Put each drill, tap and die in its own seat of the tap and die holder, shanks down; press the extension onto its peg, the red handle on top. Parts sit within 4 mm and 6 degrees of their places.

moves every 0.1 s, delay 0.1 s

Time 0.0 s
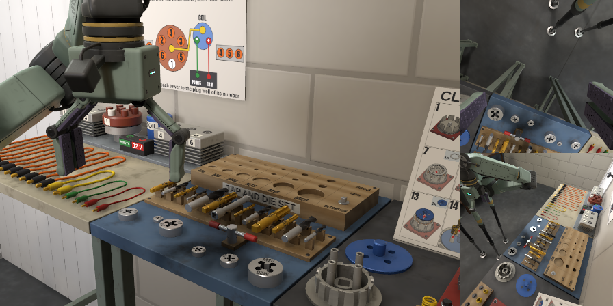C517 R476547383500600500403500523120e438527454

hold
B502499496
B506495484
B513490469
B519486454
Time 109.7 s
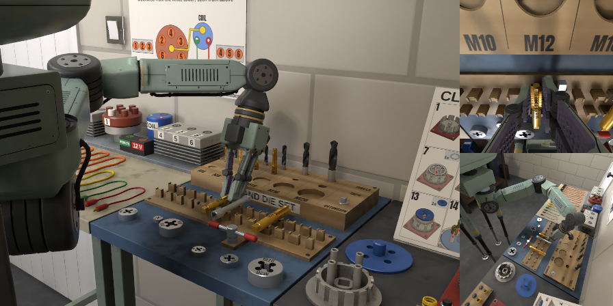C517 R507593483478593472579500439015e435535472

R500481498510500491500
R500471498514500489500
R502466499515500488500
R508466503515500487500
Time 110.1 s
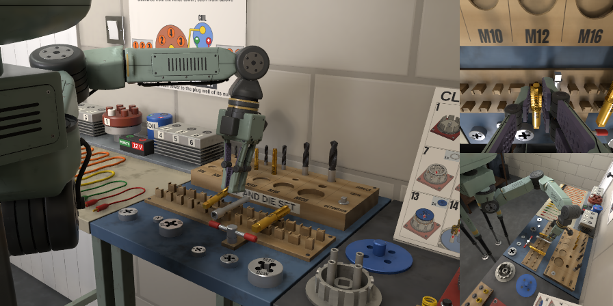C517 R507586482488598484579500439015e427530469

R514467508515501487500e485494494
R522474513515501487500e494506501
R527483515515501487500e499507502
R530487516516500487500e500501500
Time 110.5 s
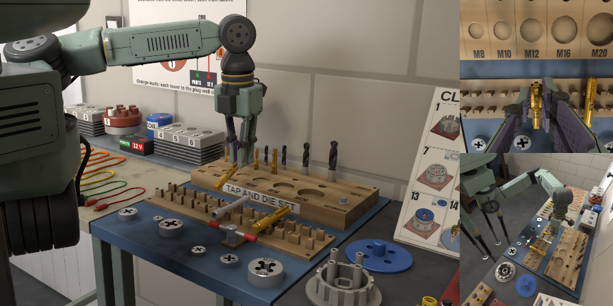C517 R513573485507600507578499438015e421527466

R529487516516500487500e500499500
R530487516516501486500
R530489515516501486500
R528491515516501487500
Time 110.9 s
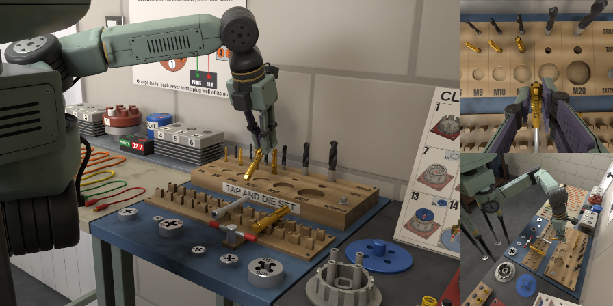C517 R525568492525593529578499437015e422527466

R526492515516501487500
R524495515516501487500
R522497516516500486500
R518499515516500486500
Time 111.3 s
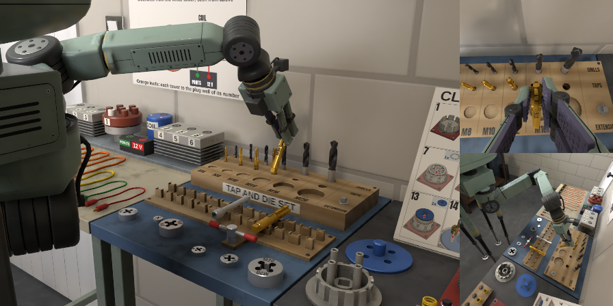C517 R536564499541578548577499436015e422528467

R513501512516501487500
R508505508516501487500
R504508504516501487500
R500513499514501488500
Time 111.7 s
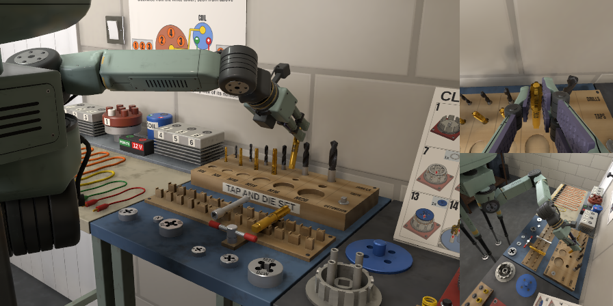C517 R542564504554556563576500436015e419534468

R497514496512501490500
R497511496508500494500
R499507498
hold
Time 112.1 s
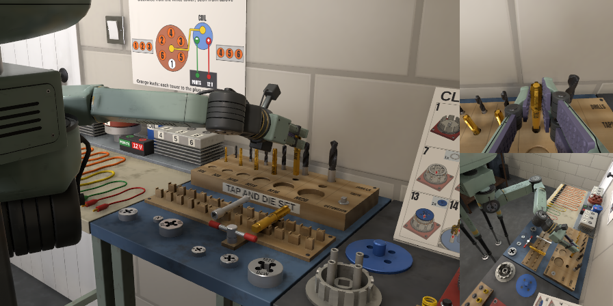C517 R542569503561536571576500435015e414547469

hold
hold
R500501500
R499504500
R499507500
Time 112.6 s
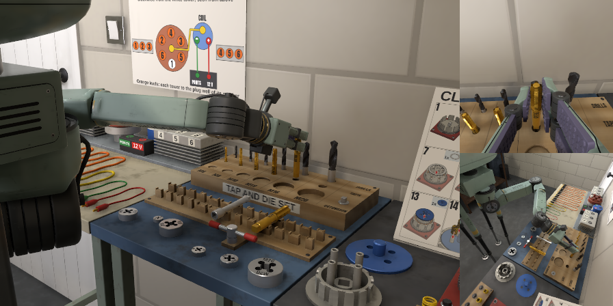C517 R542570503561536571576500435015e415547469

R499508500
R500506500
hold
hold
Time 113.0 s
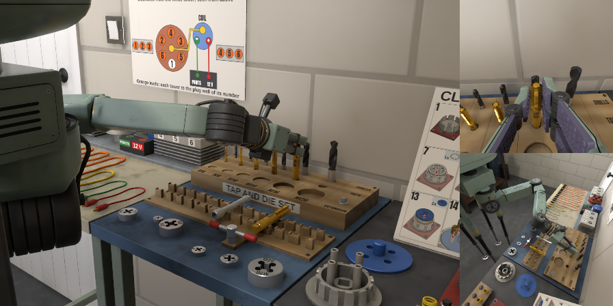C517 R542573503561536571576500435015e415550469

hold
R500505500e500501500
R500511499e500505501
R500513499e500508501
R500511500e499508501
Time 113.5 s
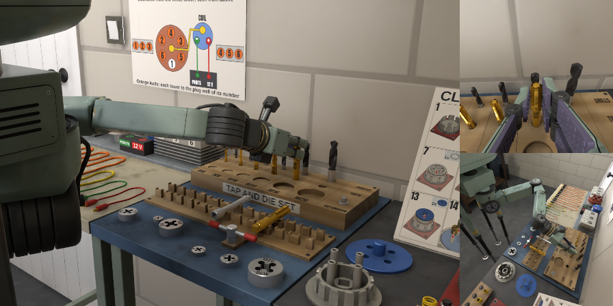C517 R542575503561536571576500435015e415551470

R500508500e500505501
R500503500500500500514e500501500
R500501500500500500512
hold
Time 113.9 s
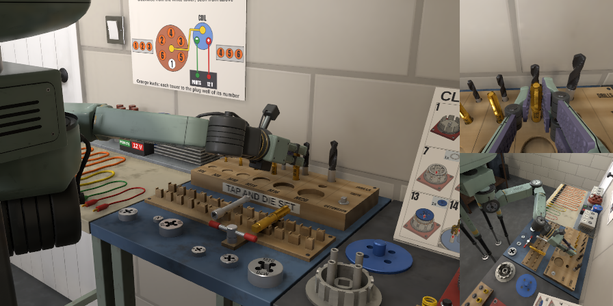C517 R542579503561536571576500435016e415553470

hold
hold
hold
R499500499
R496498495
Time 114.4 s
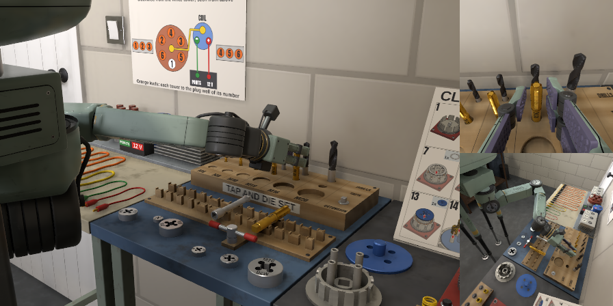C517 R542579503561536571576500435027e415553470

R492496491499500500500
R489495488495500504500
R488495486490500509504e497470495
R490496484486499512500e502462495
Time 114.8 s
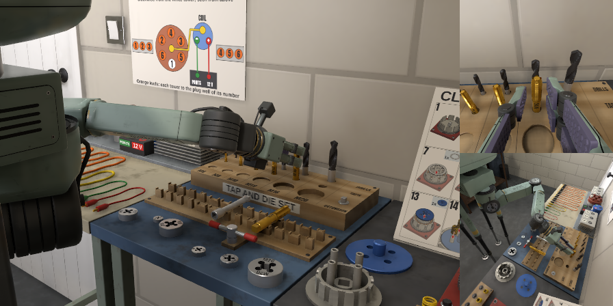C517 R538577498558544568576500435027e412547468

R491497483484499513500e506464495
R493497482484499513497e509470496
R494497481484500513500e511472496
R496499481484500513500e515478498
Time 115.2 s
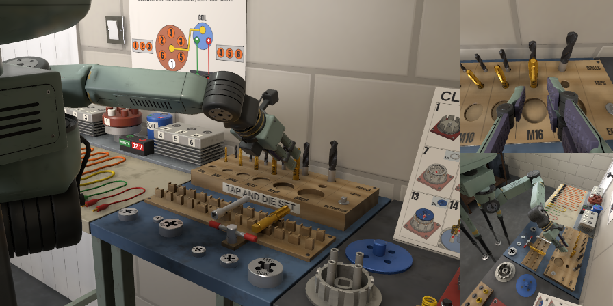C517 R534576490548568556577499436028e415534466

R497500481484499513500
R499501480483499514500
R499502481484499513500
R499502480484500513500
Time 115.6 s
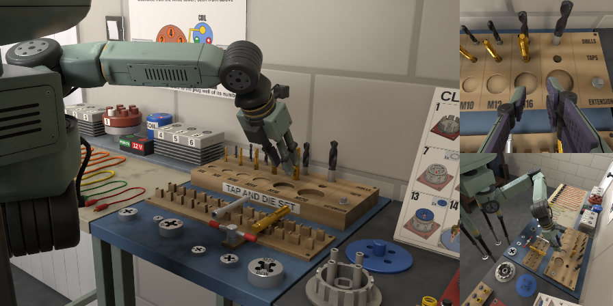C517 R534576483535584541577499437028e421529467

R499503479484500514500
R499502479484499514500
R498502480484499513500
R498503481484499513500
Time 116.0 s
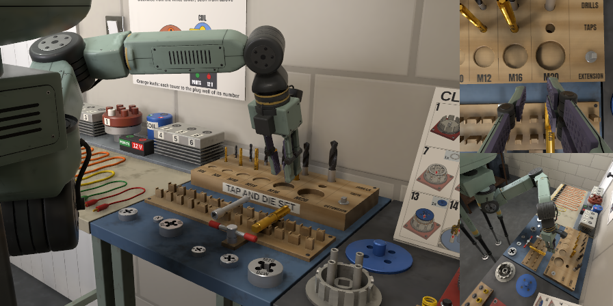C517 R533577475517597520578499437028e431526468

R499506482484500513500
R500509483484499514500
R499511486485499513500
R498514489484499513500
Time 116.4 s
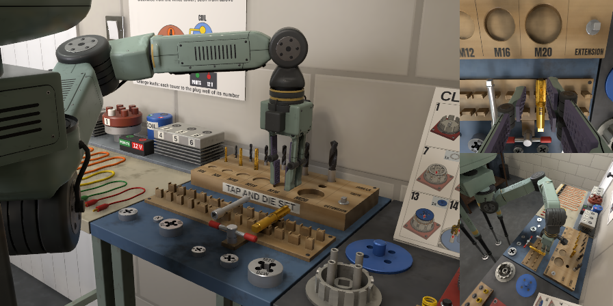C517 R533580467496600494579499438028e445528470

R498516492484500513500
R500514495486500512500
R500510497488500510500
R500504499493500506500
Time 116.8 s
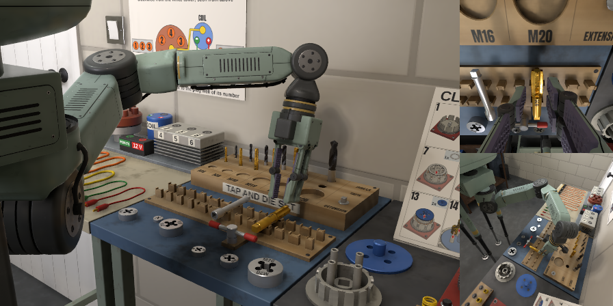C517 R532586464480594474579500439028e455534472

hold
hold
hold
R500506500
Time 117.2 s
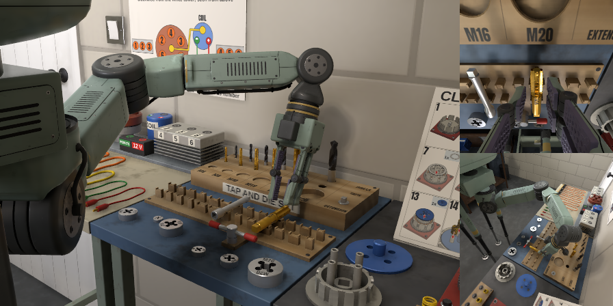C517 R532586464478593472579500439028e456535472

R500512500
R500515500500499500500
R500514500
R500511499
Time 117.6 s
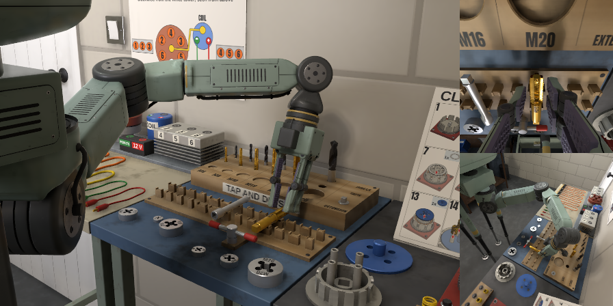C517 R532591464478593472579500439028e456537472

R500508499
R500504500
hold
hold
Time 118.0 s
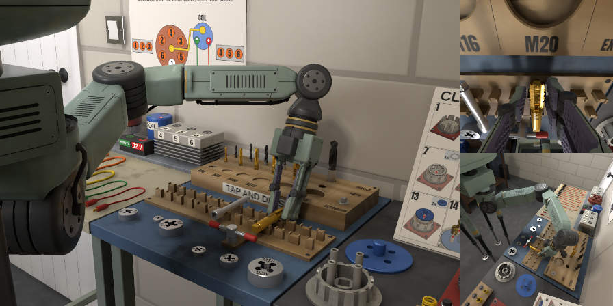C517 R532593464478593472579500439027e455539473

R501500500500500500472
hold
hold
hold
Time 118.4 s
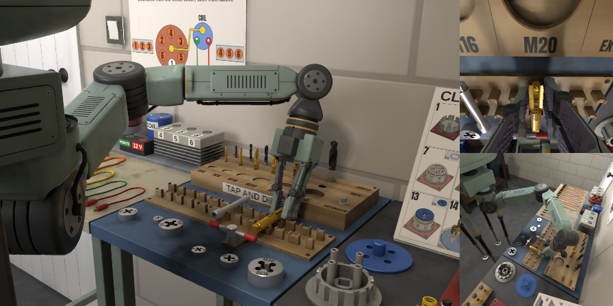C517 R532593464478593472579500439019e456539473

hold
hold
hold
hold
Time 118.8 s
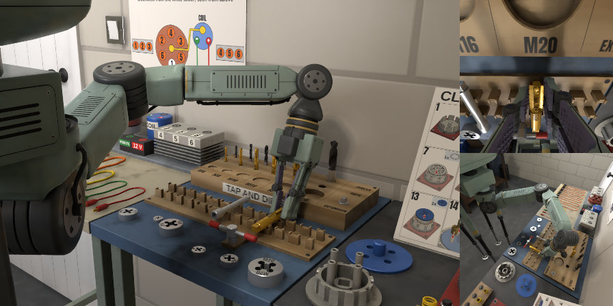C517 R532593464478593472579500439019e456539473

R500498500501500499500
R500491499506500495500
R499481498510501491500
R499469497513501488500
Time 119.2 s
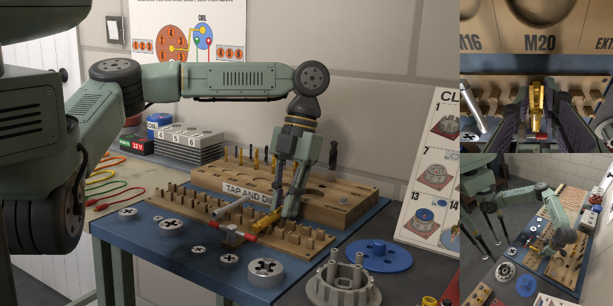C517 R532591464483596477579500439019e454537472

R500462499514501487500
R505462506515501487500
R510466513515501487500
R515474520515501487500e490495498
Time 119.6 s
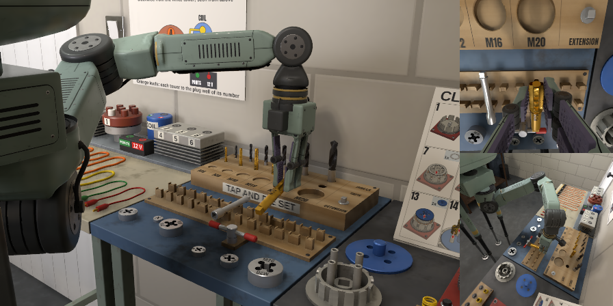C517 R533577465501600498578499438019e444527469

R517481524515502487500e493510504
R518485527515501487500e493511504
R517486527515501486500
R517487525515501486500
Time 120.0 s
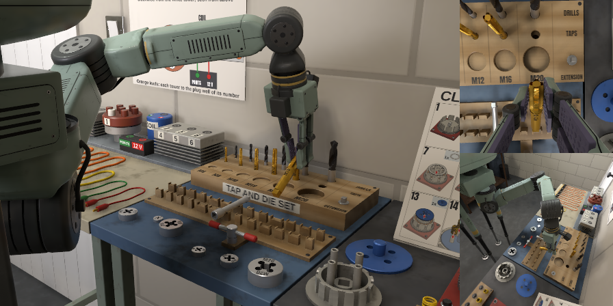C517 R541568477522595522577498436019e439527469

R518488524516501486500
R518490524516501487500
R518491523516501487500
R517494522516501486500
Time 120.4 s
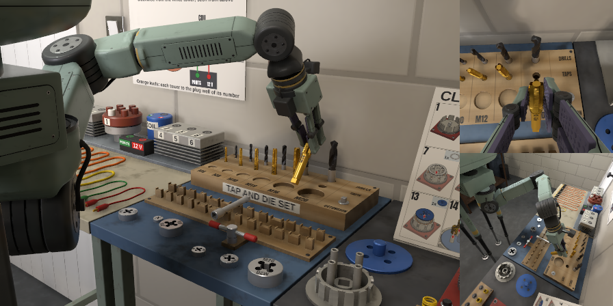C517 R548564485537584540575498434019e436527469

R517496520516501486500
R514499515515502487500
R512500512515502487500
R508504507515501486500
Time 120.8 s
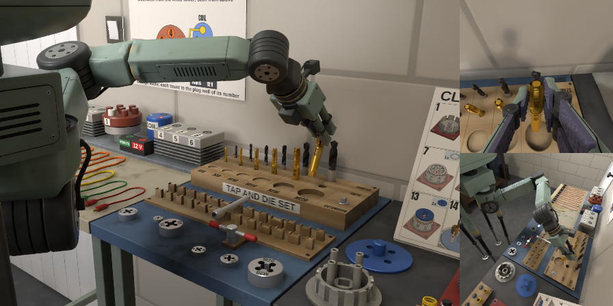C517 R555563494554562557573499432019e432532470

R504507502515501486500
R499512498514501488500e488518503
R496513496512501490500e490517502
R497511496507501494500e493514502
